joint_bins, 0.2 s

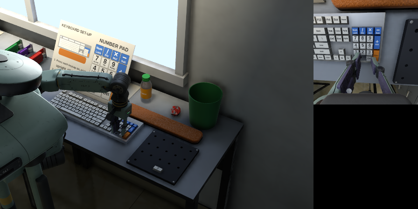R joints -67 94 82 126 -97 -98 -70, 607 38 852, -1 6 -100, 18 -98 -6, 27. Torso joints 618. Base. Camera -333 -977 2169, 57 50 -65, 66 -75 1

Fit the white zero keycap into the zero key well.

128 127 132 129 133 128 128 58 128 128 128 128
